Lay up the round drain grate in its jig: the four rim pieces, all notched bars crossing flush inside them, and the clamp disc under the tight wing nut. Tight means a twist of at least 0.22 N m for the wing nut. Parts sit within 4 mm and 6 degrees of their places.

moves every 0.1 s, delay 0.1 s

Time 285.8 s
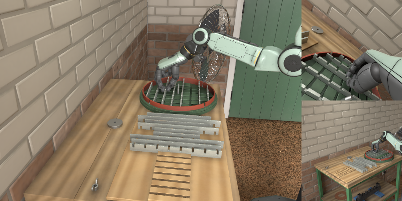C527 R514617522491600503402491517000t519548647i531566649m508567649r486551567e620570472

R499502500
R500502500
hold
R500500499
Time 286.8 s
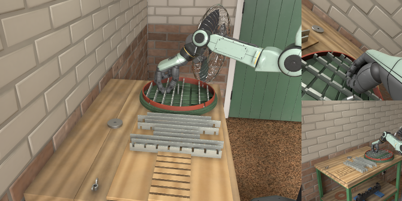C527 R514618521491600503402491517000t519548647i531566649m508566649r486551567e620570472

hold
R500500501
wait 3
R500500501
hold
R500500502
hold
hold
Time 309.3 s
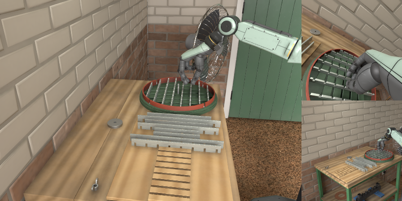C527 R537604511496600500411496546007t519543648i531570650m508569650r486548580e641559458

R494499481500515499500
R494499481500515499500
R494498481499516499500
R494499481499516499500
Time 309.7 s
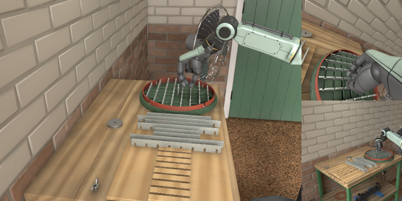C527 R535604502497600501425497566007t519543648i531570650m508569650r486548580e642559458

R493500482500516499500
R493500483500516500500
R492500484500516500500
R492501484500516500500
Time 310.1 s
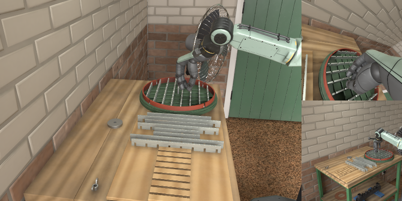C527 R532604494498600502443498582007t519543648i531570650m508569650r486548580e638559459

R492502485499516499500
R492501486499515499500
R492501486500515500500
R492503485500516500500
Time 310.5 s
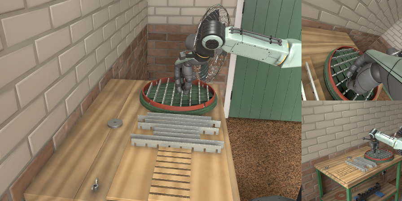C527 R529604488498600502465498594007t519543648i531570650m508569650r486548580e629559459

R492503485499516499500
R493502484499515499500
R494503482500515500500
R495504480500516500500
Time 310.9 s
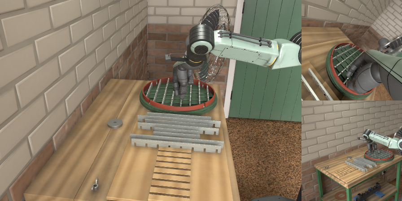C527 R526605481499600502489498599007t519543648i531570650m508569650r486548580e619557457

R496506479500515499500
R496508478499513499500
R497512481499509500500
R498516488499505500500
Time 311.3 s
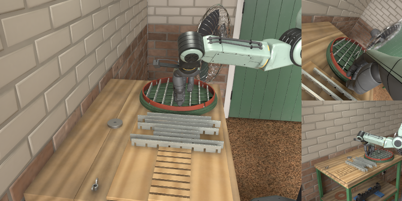C527 R524608472499600502512498599007t519543648i531570650m508569650r486548580e609554454

R500515495
R500511499500501500500
R500506500
hold
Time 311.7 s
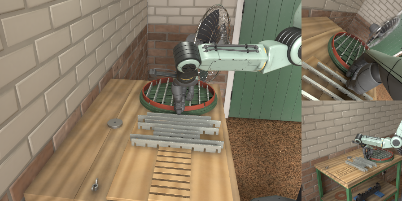C527 R523614468500600502517498599007t519543648i531570650m508569650r486548580e607553452

hold
R500500500
hold
R500501500
R500501500
R500501500499500500500
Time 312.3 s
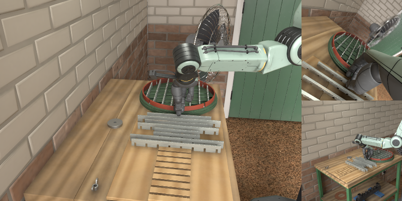C527 R523615468500600502517498599007t519543648i531570650m508569650r486548580e606553452

R500502500499499500500
R500503500
R501504500
R500504499
